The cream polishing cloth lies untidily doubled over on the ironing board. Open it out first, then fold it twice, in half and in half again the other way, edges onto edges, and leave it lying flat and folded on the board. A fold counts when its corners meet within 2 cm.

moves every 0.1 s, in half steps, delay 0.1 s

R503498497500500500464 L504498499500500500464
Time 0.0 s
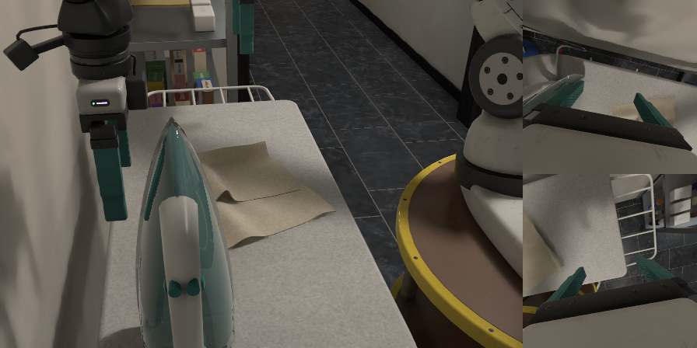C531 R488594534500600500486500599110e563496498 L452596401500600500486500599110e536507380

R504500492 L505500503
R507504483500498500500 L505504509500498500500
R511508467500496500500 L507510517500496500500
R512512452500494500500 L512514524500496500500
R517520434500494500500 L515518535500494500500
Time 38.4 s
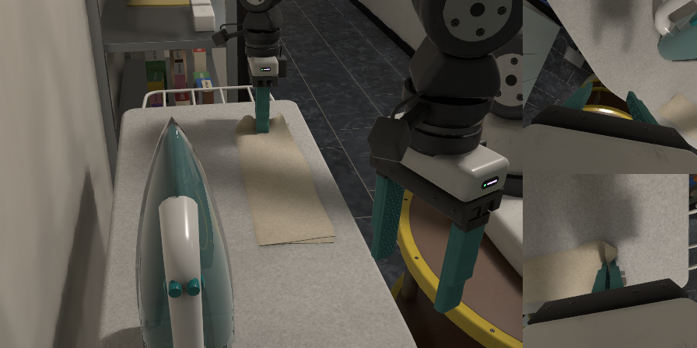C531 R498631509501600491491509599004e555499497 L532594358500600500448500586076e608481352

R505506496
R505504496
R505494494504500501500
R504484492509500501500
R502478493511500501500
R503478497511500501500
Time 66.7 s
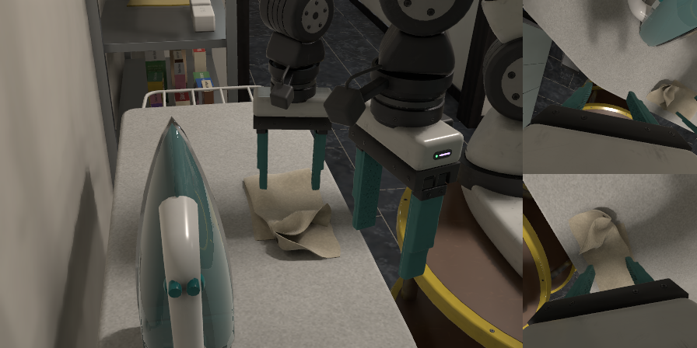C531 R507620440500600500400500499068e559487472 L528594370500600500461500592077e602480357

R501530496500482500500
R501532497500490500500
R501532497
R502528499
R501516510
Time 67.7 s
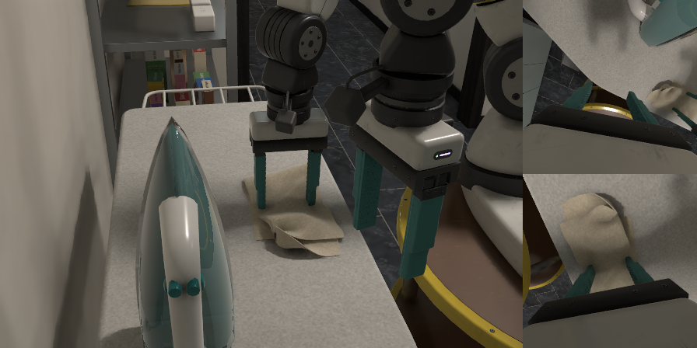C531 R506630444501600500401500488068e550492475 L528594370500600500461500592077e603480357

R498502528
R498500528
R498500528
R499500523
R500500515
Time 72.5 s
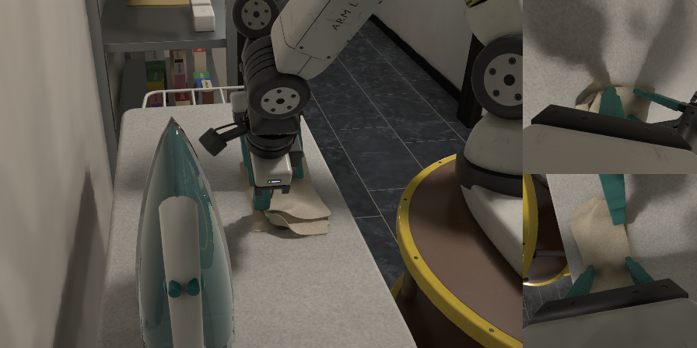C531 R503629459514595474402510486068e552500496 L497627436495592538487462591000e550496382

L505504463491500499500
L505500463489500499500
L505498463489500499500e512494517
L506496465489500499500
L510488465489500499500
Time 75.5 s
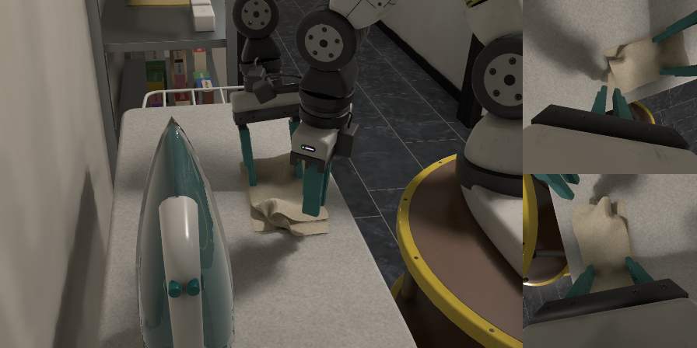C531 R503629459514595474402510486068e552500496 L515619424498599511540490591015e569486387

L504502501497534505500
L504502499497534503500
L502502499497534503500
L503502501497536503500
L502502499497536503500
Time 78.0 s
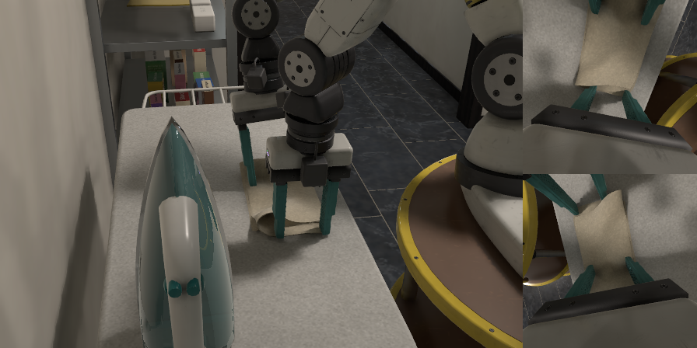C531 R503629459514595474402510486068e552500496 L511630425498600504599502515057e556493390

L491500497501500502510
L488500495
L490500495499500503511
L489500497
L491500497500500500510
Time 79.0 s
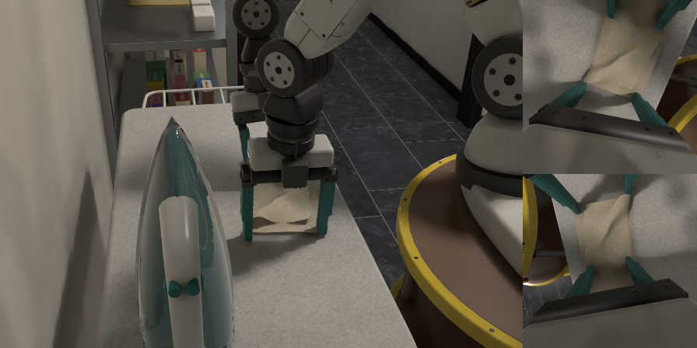C531 R503629459514595474402510486068e552500496 L505630425498600504599502514100e553495389

L500488494
L503474489503498501490
L507462489506498500460
L511454494508500500460
L517462520508500500460
L523476541506500500500
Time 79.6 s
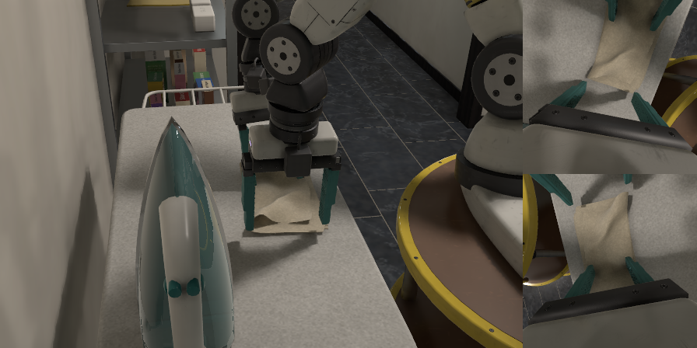C531 R503629459514595474402510486068e552500496 L506623423498600508599501515100e558491383

L521484541504502501460
L516490531503502501460
L509496516502500499460
L504498505502500499460
hold
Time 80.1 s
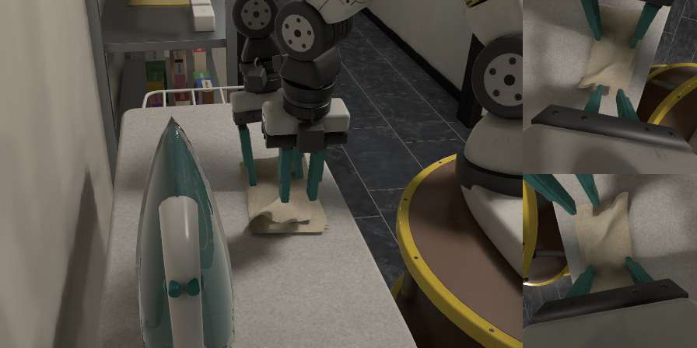C531 R503629459514595474402510486068e552500496 L510619432497599511599501515020e561490384

hold
hold
hold
hold
hold
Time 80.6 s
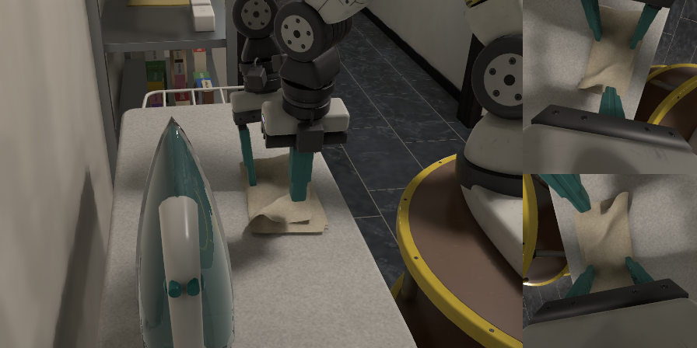C531 R503629459514595474402510486068e552500496 L510619432497599512599501515000e561490384

L504516507496500499500
L507532515493500498500
L504536513493500498500
L502534508496500499500
L503530503
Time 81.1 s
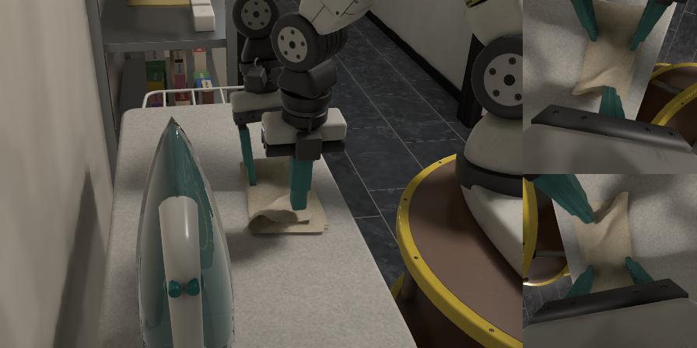C531 R503629459514595474402510486068e552500496 L510625435499600507599500515000e557492390

L504526499500500500500
L511514494
L518502490
L526502488
L527502487
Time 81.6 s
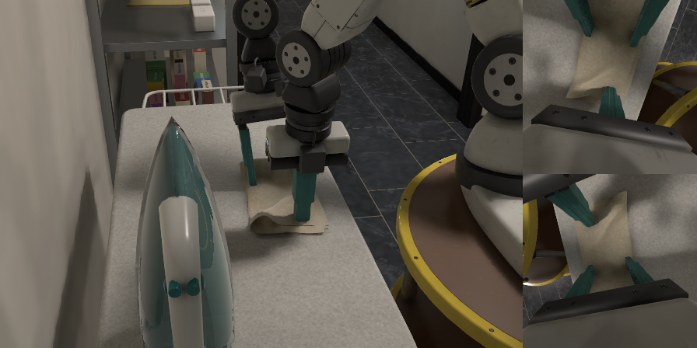C531 R503629459514595474402510486068e552500496 L512630434499600507599500515000e555494392

L526502488
L522498489
L514484491
L504470492
L486460490
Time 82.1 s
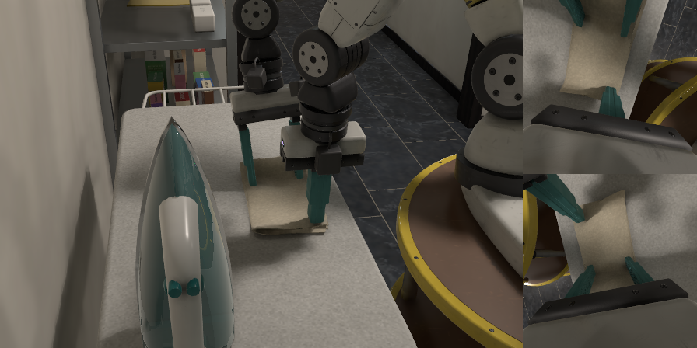C531 R503629459514595474402510486068e552500496 L517628432499600507599500515000e559492390

L474458483
L474466483
L481474485
L489486491
hold
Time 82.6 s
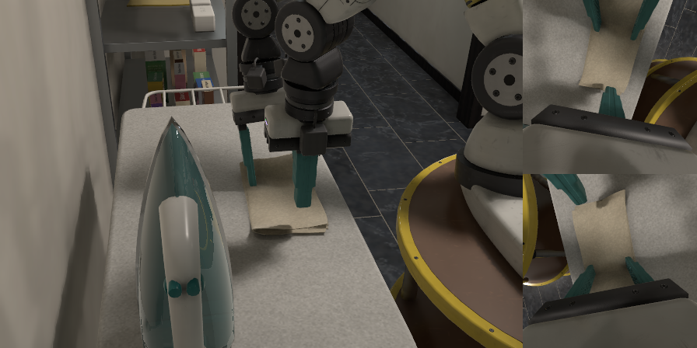C531 R503629459514595474402510486068e552500496 L511619428499600507599500515000e561489384

hold
hold
R503488497507502502500
R505474496514502506500
R504462507520500510500
R503458522525500513500
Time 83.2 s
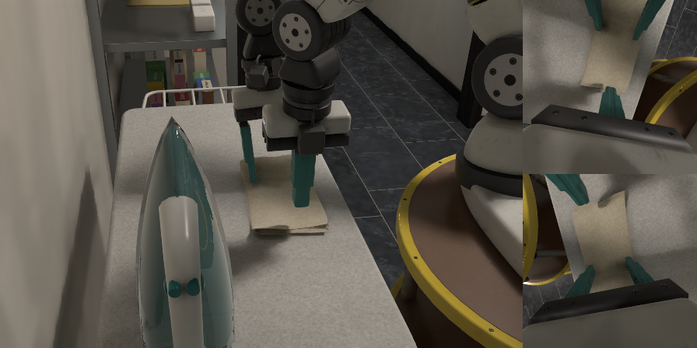C531 R503626459511597478401509487068e554496492 L510619428499600507599500515000e561489384

R503466535524500511500
R501480542522500510500
R499502542516500505500 L502498499
R497516537509500503500
R498520528
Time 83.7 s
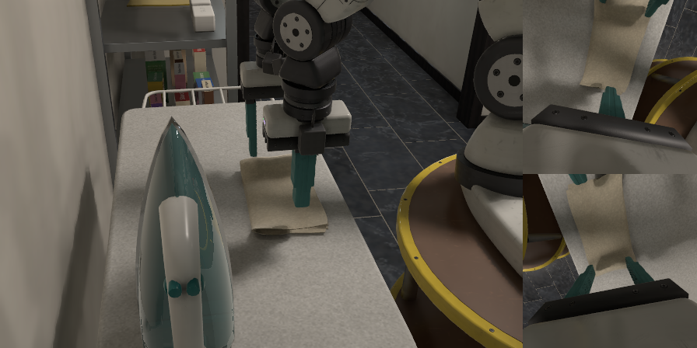C531 R503620468502600498401502488068e562489482 L511619428499600507599500515000e561489384

R500520519503500501500
R500518515
R500518513
R500518513
R502518512
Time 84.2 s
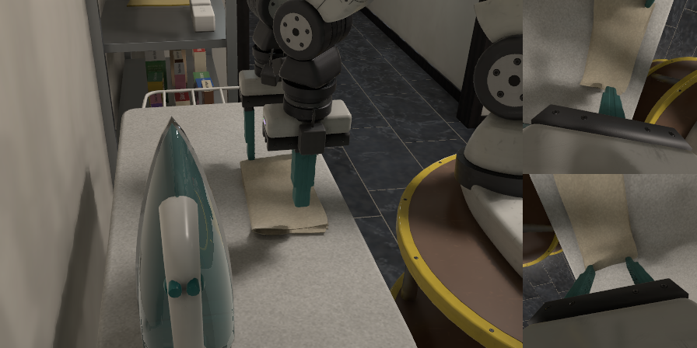C531 R502626474501600500401501488068e559492486 L511619428499600507599500515000e562489384

R503518510
R502512506
R501490502
R502472499
R503456495
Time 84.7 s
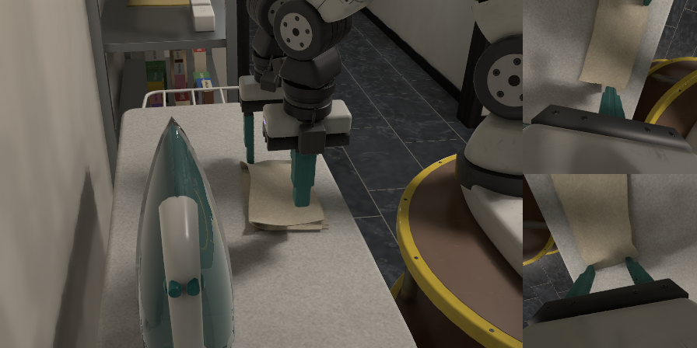C531 R502628477501600500401501488068e558493487 L511619428499600507599500515000e562489384

R503448491
R503454491
R501466491
R503480495
hold
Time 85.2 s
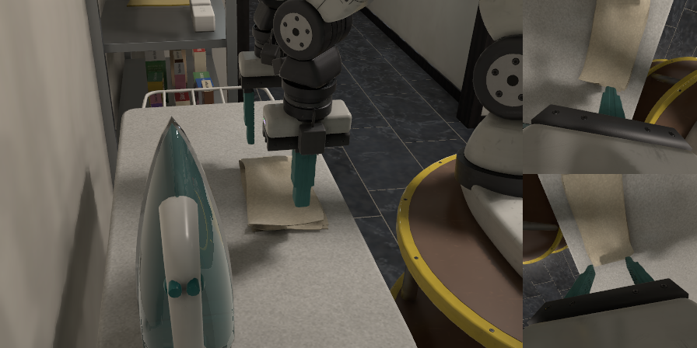C531 R502617475501600501401501488068e565488482 L511619428499600507599500515000e562489384

hold
hold
R501514496e486510515 L494508508496500499540
R500532492 L485516517493500498540
R500538494 L482522522491500499540
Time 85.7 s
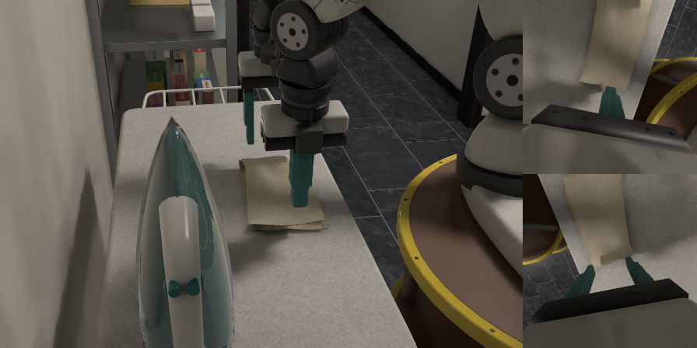C531 R502619474501600500401501488068e565489483 L509620429500600505599500514000e560490386

R500536494 L485524519493500498540
R501530497 L491526511496500499540
R503524501 L497528503498500501540
R503520503 L502526499501500502538
R501518502 L504524499
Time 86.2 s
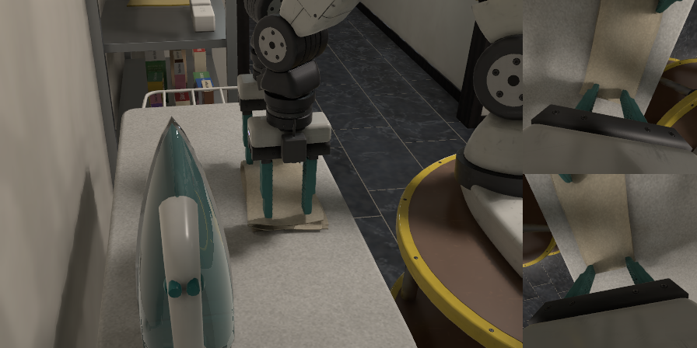C531 R501628474501600500401501488068e558493487 L506627433501600500599499515059e553496394

R502512499 L506514498500504500500
L508504498500510500500
L510502497500512500500
L511502494500512500500
L513502494500512500500
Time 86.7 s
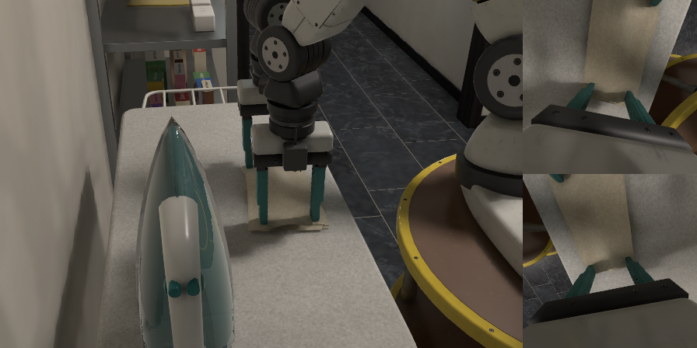C531 R501629475501600500401501488068e556494488 L507630433501600500600499508068e552497394

L511502496500510500500
L510502497
hold
L506502498499502498500
hold
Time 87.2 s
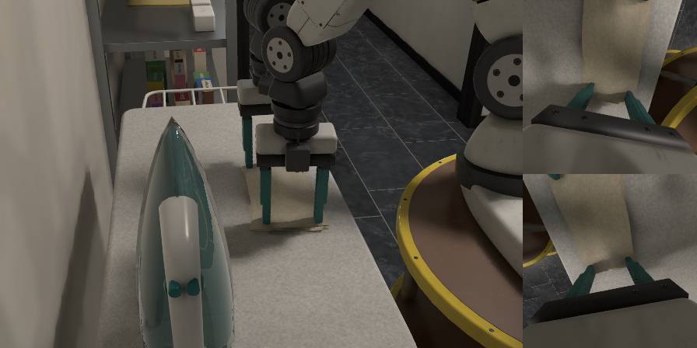C531 R501630474501600500401501488068e556494488 L508630433500600500600500503068e553496393

hold
L505500496
L505488494498500501500
L503478491496498501500
L501476483490496503500
L496482474487492506500e521492521
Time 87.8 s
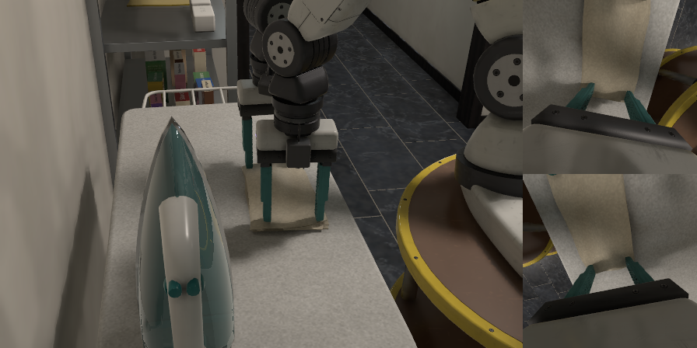C531 R501630475501600500401501488068e556494488 L508627432500600499600500503068e554495393

L495488470485490507500
L497490470485490507500
L499492475487492506500
L499494484491496505500
L501496491
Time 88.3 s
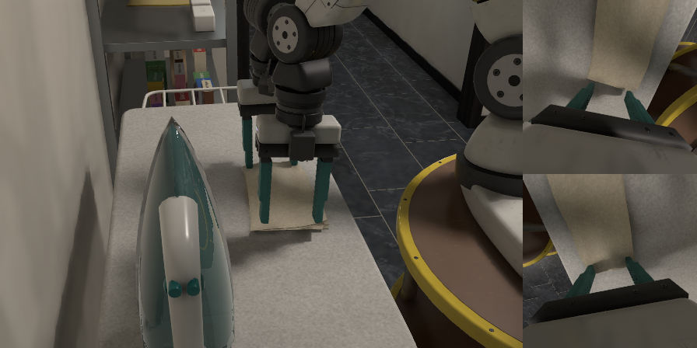C531 R501630475501600500401501488068e556494488 L507624425495599486599506511068e559493397

L503498495498498501500
hold
hold
L502510499
L504522499
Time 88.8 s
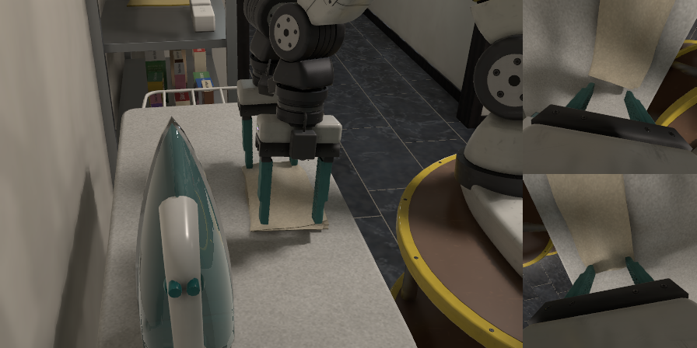C531 R501630475501600500401501488068e556494488 L507624424494599484599508512068e560493398

L503526497
L501522497
L506512500
L511502503
L514502504
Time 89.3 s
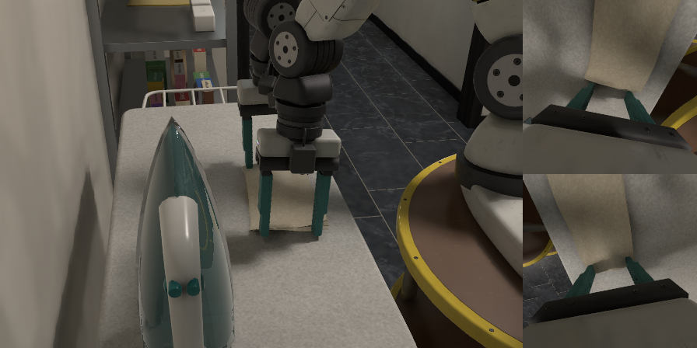C531 R501630475501600500401501488068e556494488 L507629424495599484599507512068e557495401

R502498499 L516498503
R502484499499500503500 L511484501
R503468501 L505468496
R503454503499500503500 L504454492504500499500
R502446508 L503446489508500498500
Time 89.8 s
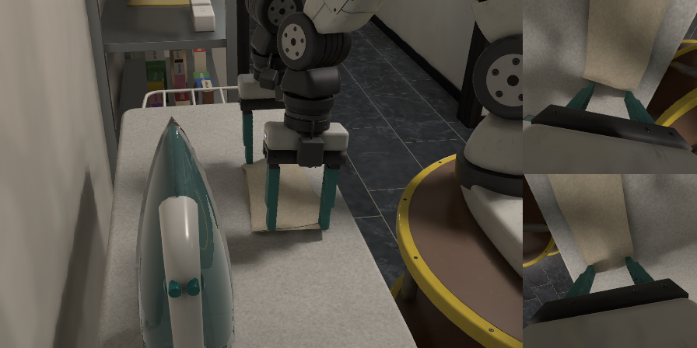C531 R501626475500600500401500488068e559492487 L509626424494599484599508512068e560493399

R499430517 L501430483511500496500
R497416524 L502418479513500496500
R499418523 L502418479515500495500
R500430521 L502428480513500494500
R500448515 L502448485509500495500
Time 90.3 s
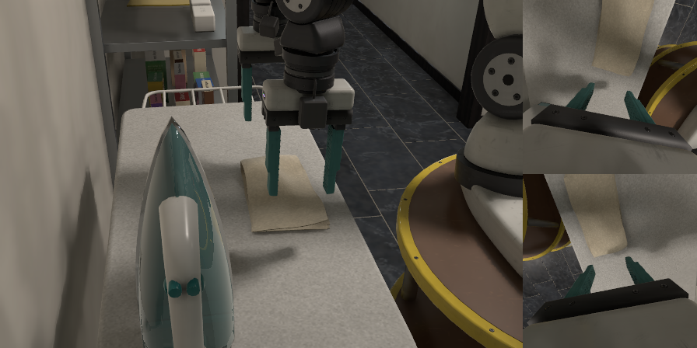C531 R501607480499600499401499488068e572485480 L510607420498600495599503512068e569486383

R501466510 L501468491508500498500
R502484506 L501484496504500499500
R503494501
hold
hold
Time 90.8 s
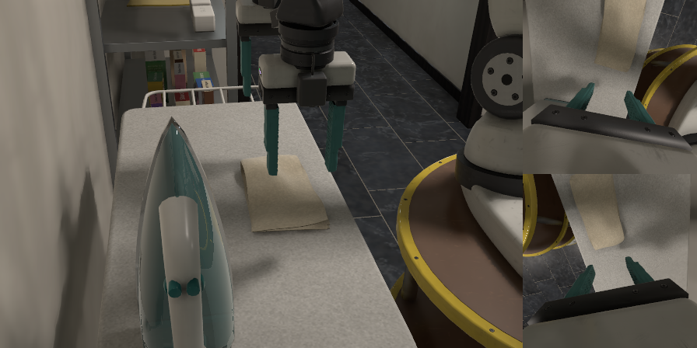C531 R500599483500600499401499488068e575484477 L509599418500600500599500512068e573484378

hold
hold
hold
hold
hold
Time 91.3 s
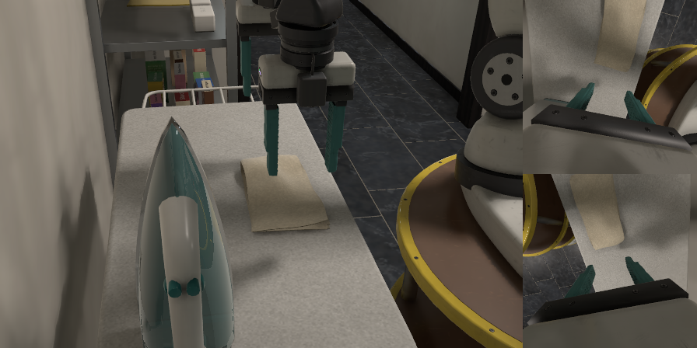C531 R500599483500600499401500488068e575484477 L509599418500600500599500512068e573484378

hold
hold
hold
hold
hold
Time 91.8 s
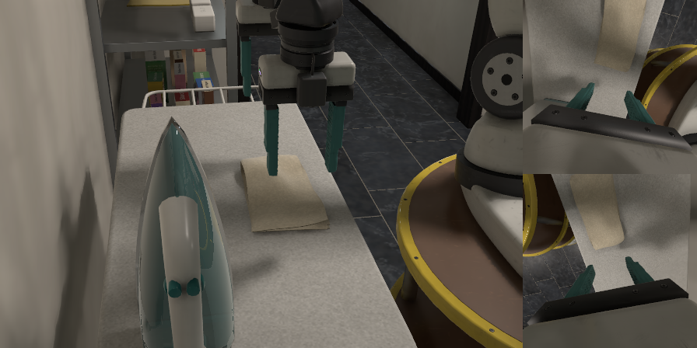C531 R500599483500600499401500488068e575484477 L509599418500600500599500512068e573484378

done
